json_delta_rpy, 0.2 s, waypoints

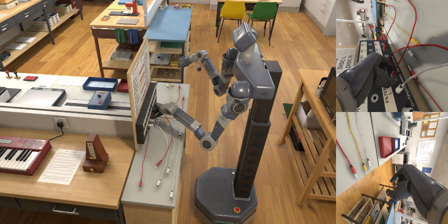R 427 -567 191, 23 -67 -71, 95 32 0, 12, tips 15 28 125, 15 66 125, 6 43 74, -10 40 66, -21 39 60. L 580 -5 103, 70 -1 -71, 1 100 0, 9, tips 16 -30 124, 16 -64 125, 6 -44 64, -10 -42 57, -22 -41 52. Base. Camera 315 1390 1222, 9 -79 -61, -99 -11 -1

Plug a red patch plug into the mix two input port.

{"right": {"position": {"x": -0.9, "y": 0.1, "z": 0.4}, "rotation": {"roll": 0.0, "pitch": -0.1, "yaw": 0.0}, "thumb": {"thumb_x": 0.1, "thumb_y": 0.0, "thumb_z": 0.0}, "index": {"index_x": -0.2, "index_y": -0.4, "index_z": -0.1}, "middle": {"middle_x": -0.2, "middle_y": 0.6, "middle_z": -0.3}, "little": {"little_x": 0.7, "little_y": 0.0, "little_z": -0.6}}, "left": {"position": {"x": -0.9, "y": 0.0, "z": 0.7}, "rotation": {"roll": 0.0, "pitch": -0.1, "yaw": 0.0}, "grip": 0.14, "thumb": {"thumb_x": -0.3, "thumb_y": 2.8, "thumb_z": 0.0}, "index": {"index_x": -1.0, "index_y": -3.6, "index_z": 0.0}, "middle": {"middle_x": 0.0, "middle_y": 0.5, "middle_z": 5.0}, "ring": {"ring_x": 0.0, "ring_y": 0.8, "ring_z": 4.9}, "little": {"little_x": 1.0, "little_y": 1.6, "little_z": 4.6}}, "base": {"forward": -0.2, "left": 0.0, "turn_left": 0.0}}
